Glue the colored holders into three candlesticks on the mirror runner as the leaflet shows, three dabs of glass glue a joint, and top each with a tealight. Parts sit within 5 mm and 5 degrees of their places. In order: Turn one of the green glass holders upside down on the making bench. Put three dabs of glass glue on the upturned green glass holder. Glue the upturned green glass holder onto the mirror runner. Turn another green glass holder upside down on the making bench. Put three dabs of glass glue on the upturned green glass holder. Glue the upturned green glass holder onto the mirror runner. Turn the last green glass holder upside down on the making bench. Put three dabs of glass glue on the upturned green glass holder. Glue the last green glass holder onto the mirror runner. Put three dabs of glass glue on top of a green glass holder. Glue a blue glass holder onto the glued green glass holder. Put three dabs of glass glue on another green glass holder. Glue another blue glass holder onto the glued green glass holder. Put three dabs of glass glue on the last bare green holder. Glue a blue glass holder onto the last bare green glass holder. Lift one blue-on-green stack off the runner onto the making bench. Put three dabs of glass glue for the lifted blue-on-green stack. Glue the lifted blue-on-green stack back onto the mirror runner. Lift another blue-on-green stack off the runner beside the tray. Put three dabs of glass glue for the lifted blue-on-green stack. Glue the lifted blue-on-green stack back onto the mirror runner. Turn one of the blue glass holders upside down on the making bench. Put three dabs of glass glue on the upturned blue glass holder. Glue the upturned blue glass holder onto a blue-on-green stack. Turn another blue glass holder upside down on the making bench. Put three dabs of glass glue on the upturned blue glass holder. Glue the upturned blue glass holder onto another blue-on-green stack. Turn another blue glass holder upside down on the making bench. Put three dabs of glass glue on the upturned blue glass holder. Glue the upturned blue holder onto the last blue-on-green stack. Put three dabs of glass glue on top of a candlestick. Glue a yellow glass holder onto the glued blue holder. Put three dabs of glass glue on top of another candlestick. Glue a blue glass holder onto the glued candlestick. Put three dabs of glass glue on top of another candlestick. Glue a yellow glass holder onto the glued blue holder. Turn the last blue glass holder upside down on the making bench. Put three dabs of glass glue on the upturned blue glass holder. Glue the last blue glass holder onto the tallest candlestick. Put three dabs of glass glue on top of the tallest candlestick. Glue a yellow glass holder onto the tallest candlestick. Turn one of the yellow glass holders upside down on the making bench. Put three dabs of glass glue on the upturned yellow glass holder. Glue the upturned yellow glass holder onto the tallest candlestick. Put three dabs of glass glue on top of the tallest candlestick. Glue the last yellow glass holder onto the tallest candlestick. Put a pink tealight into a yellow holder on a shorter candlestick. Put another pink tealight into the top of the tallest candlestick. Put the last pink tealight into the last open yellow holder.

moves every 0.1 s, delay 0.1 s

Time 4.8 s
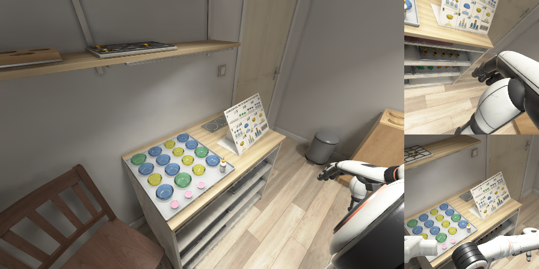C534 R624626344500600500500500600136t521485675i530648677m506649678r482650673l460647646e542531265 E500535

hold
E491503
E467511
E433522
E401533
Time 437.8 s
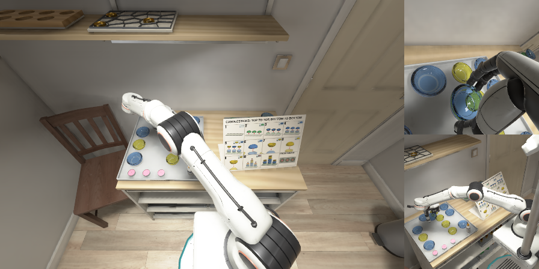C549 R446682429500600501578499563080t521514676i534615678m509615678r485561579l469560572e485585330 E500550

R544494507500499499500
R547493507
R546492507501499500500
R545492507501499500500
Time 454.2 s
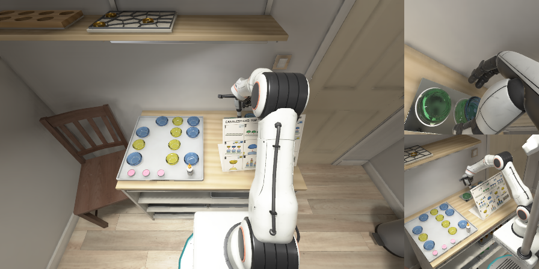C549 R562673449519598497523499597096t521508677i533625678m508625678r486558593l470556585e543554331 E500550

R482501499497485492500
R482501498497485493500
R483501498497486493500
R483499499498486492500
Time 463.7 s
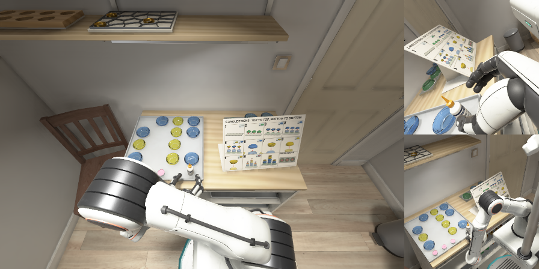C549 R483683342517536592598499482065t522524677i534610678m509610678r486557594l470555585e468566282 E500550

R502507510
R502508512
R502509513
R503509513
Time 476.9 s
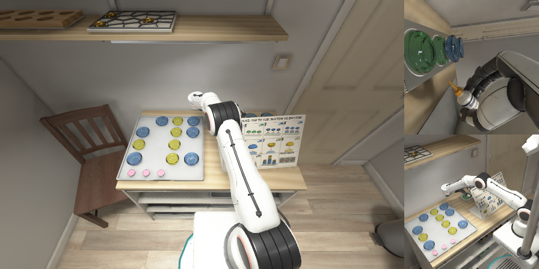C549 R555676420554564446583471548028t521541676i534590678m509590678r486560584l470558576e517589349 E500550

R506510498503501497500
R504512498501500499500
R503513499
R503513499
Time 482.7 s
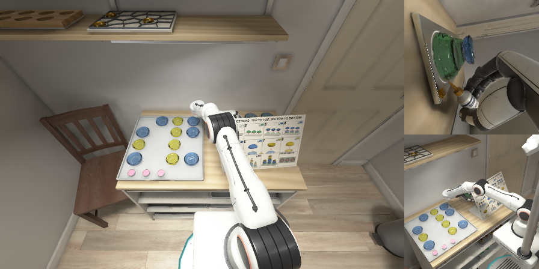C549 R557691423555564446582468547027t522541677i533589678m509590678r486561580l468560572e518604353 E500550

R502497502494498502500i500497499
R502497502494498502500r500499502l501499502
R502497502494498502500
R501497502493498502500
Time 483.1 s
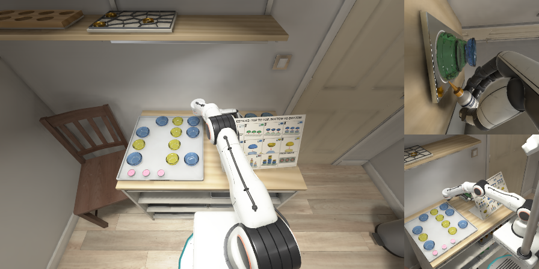C549 R558690424556559442581475552028t521541677i534589678m509590678r486560581l469559574e518607353 E500550

R501497502494498502500t500507498r500500501l501499501
R501497502494498501500
R501497502495498501500
R501498501497499501500
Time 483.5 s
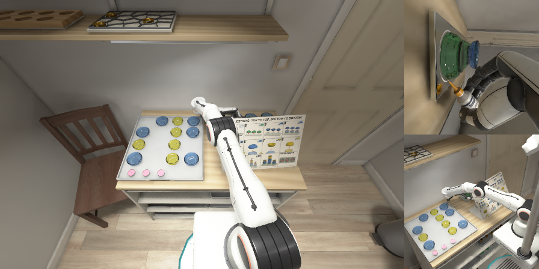C549 R558689425556555438580482557028t521541677i534589678m509590678r486560583l469558575e519610353 E500550

hold
hold
R502498498
R501497497
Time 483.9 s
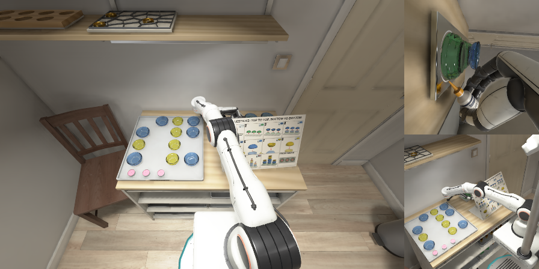C549 R558689426556554437580484557028t521541677i534589678m509590678r486560583l469558575e519611353 E500550

R498497497500502499500
R494498497500504497500
R493500498
R494500499500502498500
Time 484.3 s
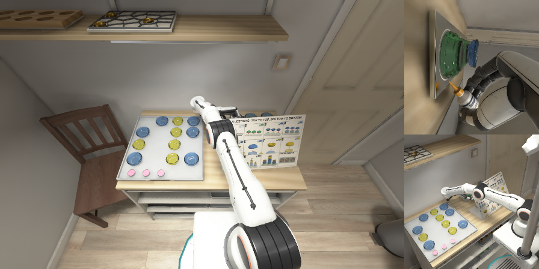C549 R557688425555553435582482555028t521541677i534589678m509590678r486560583l469558575e518614353 E500550

R497499499500502499500
hold
hold
hold
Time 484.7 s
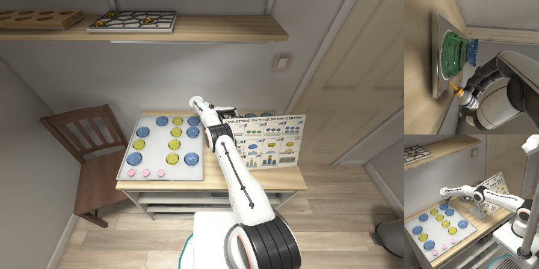C549 R555688425554552434583481553028t521541677i534589678m509590678r486560583l469558575e518619353 E500550

Rt501508498m499496498r500500501l501500501
Rt501512497i499494498m499494497r499500500
Rt502514496r500501498l500501499
Rt501514497m500494498r500501497l500501498
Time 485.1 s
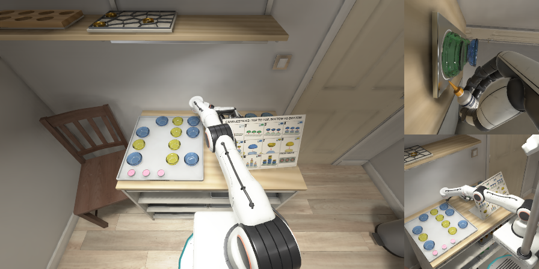C549 R555688425554552434583481553027t522541677i534589678m509590678r486560583l470558576e518620353 E500550

Rr500501497l500501497
Ri499493498
hold
hold
R501500500
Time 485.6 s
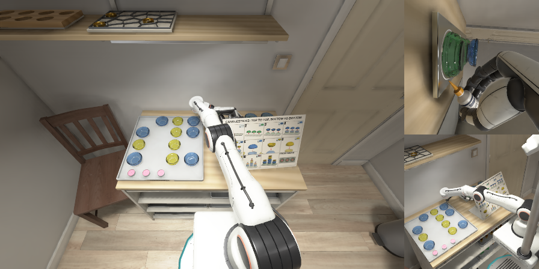C549 R555688425554552434583481553027t522541677i534589678m509590678r486561580l469559573e518620353 E500550

R501501502
R501502502
R500502502
R500501501
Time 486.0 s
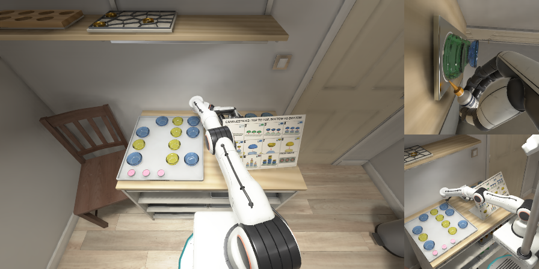C549 R555689426554552434583481553027t522541677i534589678m509590678r486561580l469559573e518624353 E500550

hold
hold
hold
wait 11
R501498498
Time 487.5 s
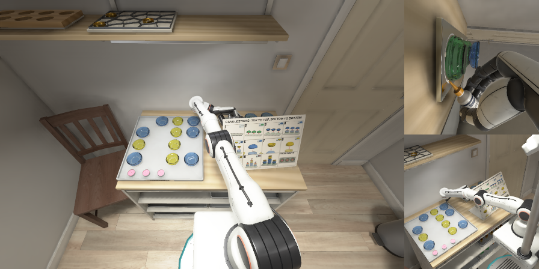C549 R555690427554552434583481553027t522541677i534589678m509590678r486561580l469559573e518628352 E500550

R502497497t500510497i499495499m500495498r500501499
R502494496t500509498i499496499m500496499
R502491495t500508498
R502486495
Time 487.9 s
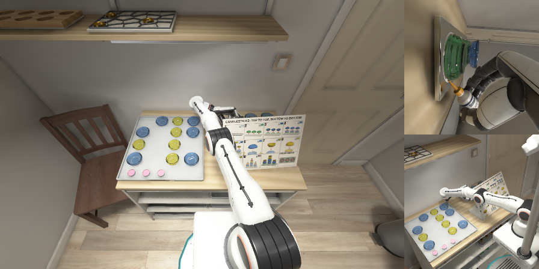C549 R555689426554552434583481553027t522541677i534589678m509590678r486561580l469559572e518624353 E500550

R502482495t500507498i500496499r499500500
R502478497m500496499r500499501l501500501
R502476498t500507499m500497499r500499502
R502477500498498500500i499497500l501499502
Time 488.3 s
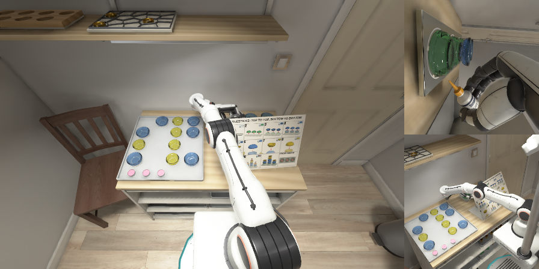C549 R556682425555552434582481553028t522541677i534589678m509590678r486561580l469559573e518612353 E500550

R502481502496495500500t500507499
R502487506494492500500i499497499r500500501
R502492509493490500500
R502497511491488500500
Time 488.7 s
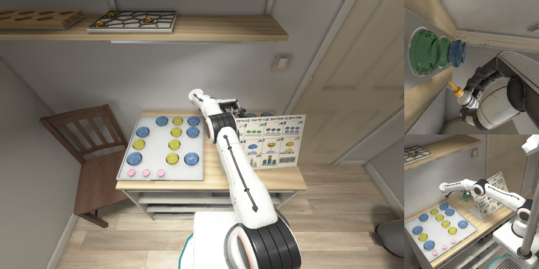C549 R557673426559549436579484560028t522541677i533589678m509590678r486560582l469558574e518604353 E500550

R502498512490487500500
R501498513490486500500
R501499513491486500500
R500499512491486500500
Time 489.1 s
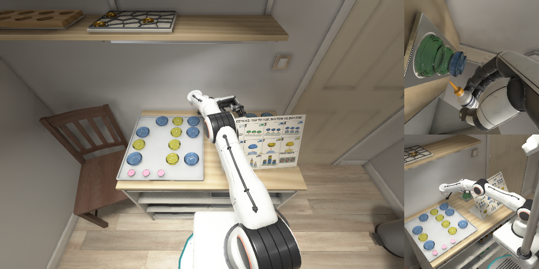C549 R558672432571539441566494575028t522541677i533590678m509590678r486560582l469558575e517603352 E500550

R500499512490486500500
R501499512491486500500r500499501l500500501
R502499512491486500500
R502499512490486500500
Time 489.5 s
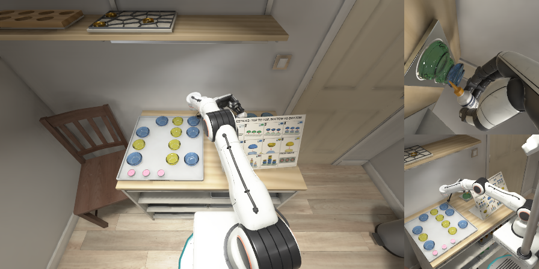C549 R558672439582530451549507587028t522541677i533590678m509590678r486560583l469558575e516599351 E500550

R502499513490486499500
R502498513491486499500
R503498512490486500500
R503497512490486500500
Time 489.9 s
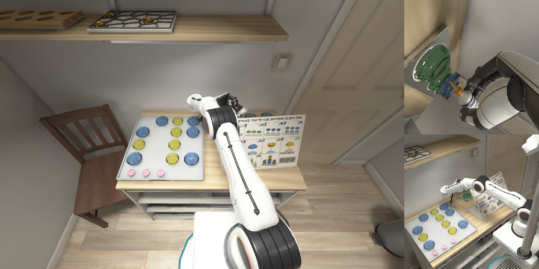C549 R559671446591521465530520593028t522541677i533590678m509590678r486559583l469558575e517595350 E500550

R503498512491486500500
R503499513491486500500
R505498514491485500500
R505497514491485501500
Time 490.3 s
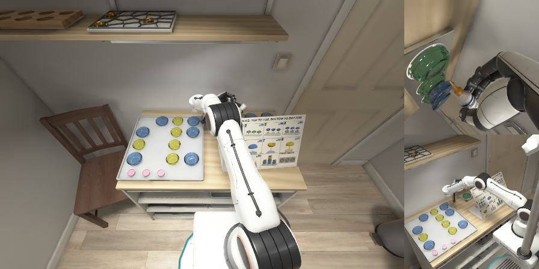C549 R560671452597516482511535593028t522541677i533590678m509590678r486559583l469558575e518590349 E500550

R504497513491486501500
R504498513492486501500
R504500512493487501500
R504502510495490501500
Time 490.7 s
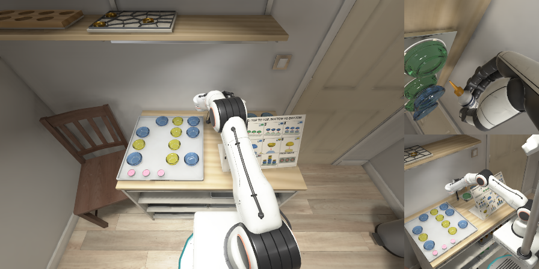C549 R562670460599514502492548587028t521541677i533590678m509590678r486559583l469558575e521584348 E500550

R502506507496492501500
R502509503
R502511500
R501512500500499501500
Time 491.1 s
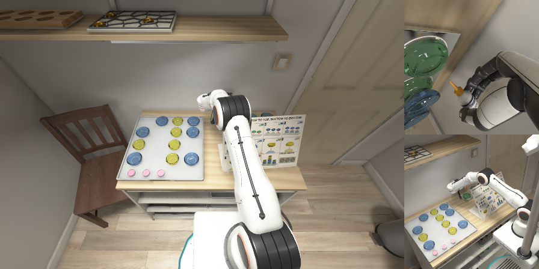C549 R563673464598515512482553583028t521541677i533590678m509590678r486559583l469558575e523583348 E500550

R500510499
R501506499
R501503499
hold
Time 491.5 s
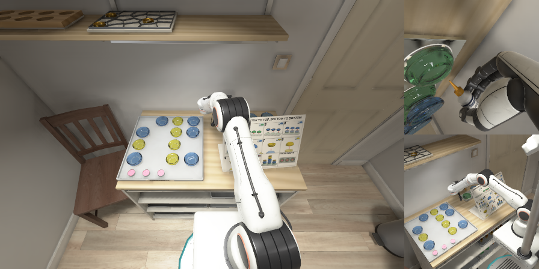C549 R563678464598516513481553583028t521541677i533590678m509590678r486559583l469558575e523585349 E500550

hold
Rt501508498m499496498
Rt501512497i500495499m499494498r499500499
Rt501514496i499494498m499493497r499501498l501501499
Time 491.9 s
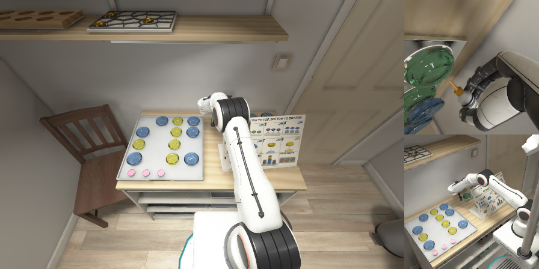C549 R563678464598516513481553583027t522541677i533590678m509590678r486559583l469558575e523585349 E500550

Rr500501497l501501498
Rt501513497r500501497l500501498
Rr500501498l500501498
hold
hold
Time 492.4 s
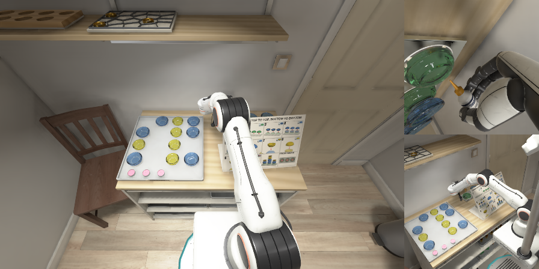C549 R563678464598516513481553583027t522541677i533589678m509590678r486561580l469559573e523585349 E500550

R500501498
R499503497
R499504496
R499503496
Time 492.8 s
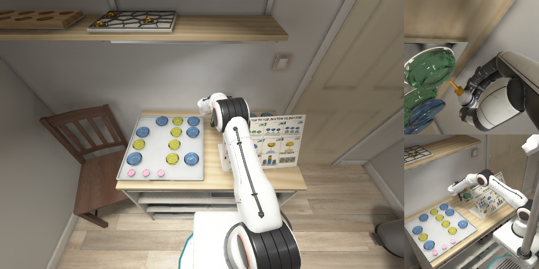C549 R562679464598516513481553583027t522541677i533589678m509590678r486561580l469560572e523586349 E500550

R499502496
R499501497
R500500498
hold
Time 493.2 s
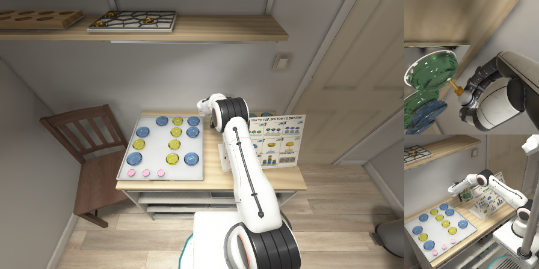C549 R562680463598516513481553583027t522541677i533589678m509590678r486561580l469560572e523586349 E500550

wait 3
R501497500t500511497i500495499m500494498r500501499
R502494500t499510498m500495499
R502492499t499509498i500496499
R501493497t499508498m500496498
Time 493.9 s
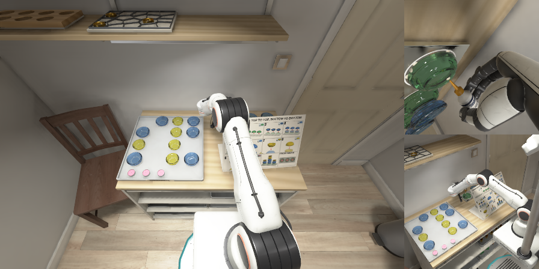C549 R562679463598516513481553583027t521541677i534590678m509590678r486561579l469560572e523585349 E500550

R497496492t500507498i499497499
R495499488501501500500m500496498r500499501l501499501
R495501489
R496500492i500498500r500499502l501499502
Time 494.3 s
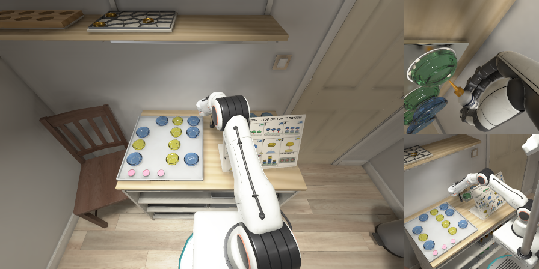C549 R561678460598516512481552583028t521541677i533589678m509590678r486561580l469559572e522582348 E500550

Rt501507499
hold
Rt500506499r500500501l501500501
hold
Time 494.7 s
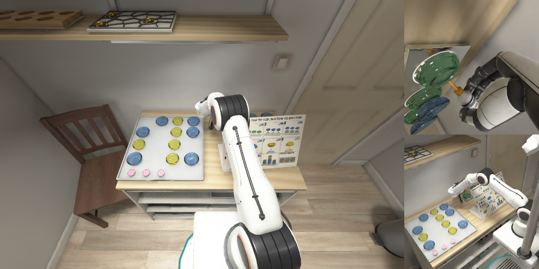C549 R560678458598516512481552583028t521541677i534590678m509590678r486560582l469558574e522581347 E500550

R501499499t500508498i500496499
Rt500512497i499494498m499494498
Rt501514497m499493498r499500498l500500499
Ri499494498r499501498l500501498
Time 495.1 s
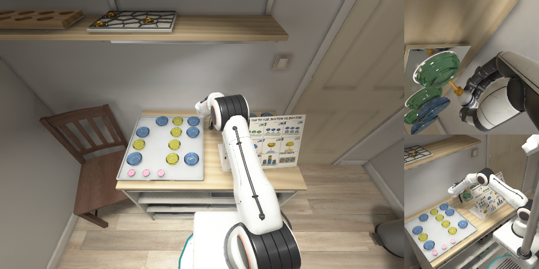C549 R560679458598516512481552583027t521541677i534589678m509590678r486560583l470558575e522582347 E500550

Rr499501497
Rr500501498
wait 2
R499500497
R498502496
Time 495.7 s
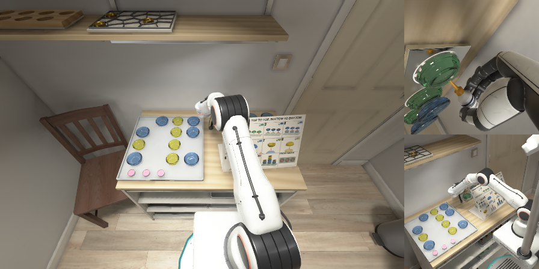C549 R560678458598516512481552583027t521542677i534589678m508590678r486561580l469559573e522582347 E500550

R498502496
R499502496
R500501497
R500500498
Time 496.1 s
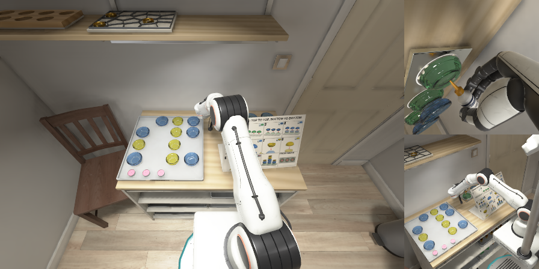C549 R559680457598516512481552583027t521542677i534589678m508590678r486561580l469559573e521582347 E500550

R500500498
hold
hold
hold
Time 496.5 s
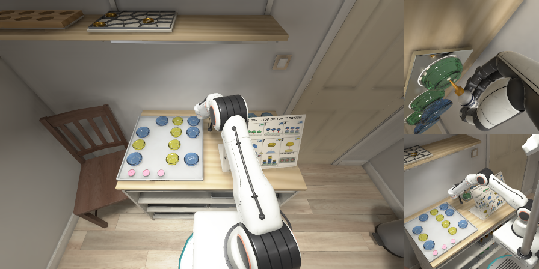C549 R558680457598516512481552583027t521542677i534589678m508590678r486561580l469559573e521582347 E500550

hold
R502496500t500511497i499495499m500494498l500500499
R503494501t500509498m500495498
R506493501t500508498i499496499
R509494501
R513498501t500507498m500496498l501500501
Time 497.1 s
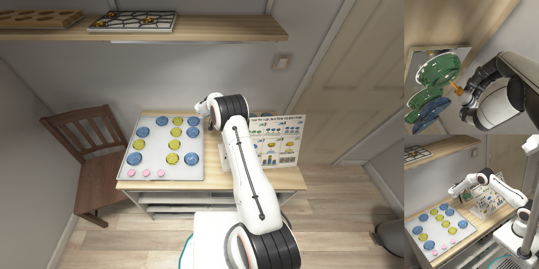C549 R559678457598516512481552583027t521541677i533590678m509590678r486561579l468559572e521581347 E500550

R516501501m500496499r500500501
R514502500500499500500i500497499r500499501l501499502
R510501500t500507499m500497499r500499502
R505500499
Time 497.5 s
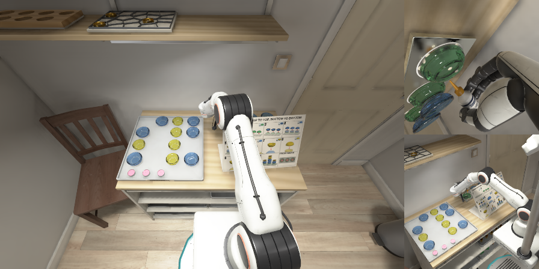C549 R565679458598516512481552583028t521541677i533589678m509590678r486561580l469559573e524580347 E500550

R502500499l501500501
Rr500500501l501500501
hold
Rt501508498m500496498l501500501
Rt501512497i499495499m500494498
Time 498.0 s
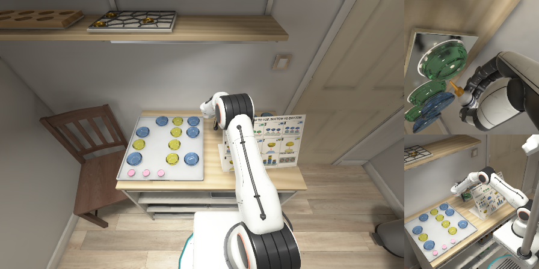C549 R566679458598516513481552583028t521541677i534590678m509591678r486560583l469558575e525580347 E500550

Rt501514497i499494499m500493498r500500498l500500499
Rr500501497l500501498
Ri499493498
Rl500501499
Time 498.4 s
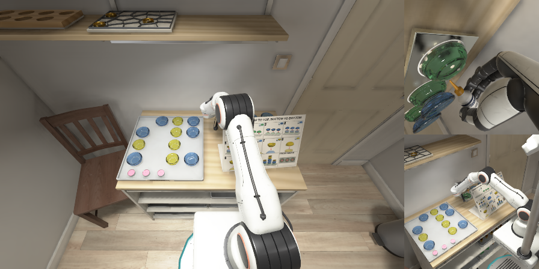C549 R566679458598516513481552583027t521542677i534590678m509590678r486560581l469559574e525580347 E500550

hold
hold
R499499498
R498499497
R498500497
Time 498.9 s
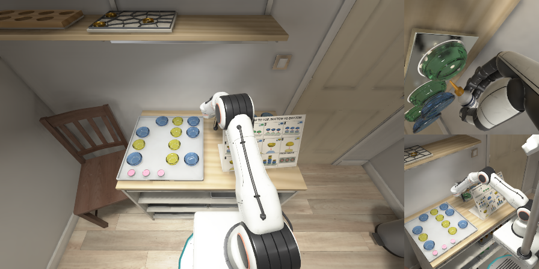C549 R566679458598516513481552583027t521542677i534589678m509590678r486561580l469559573e525580347 E500550

R499501498
hold
R500500499
hold
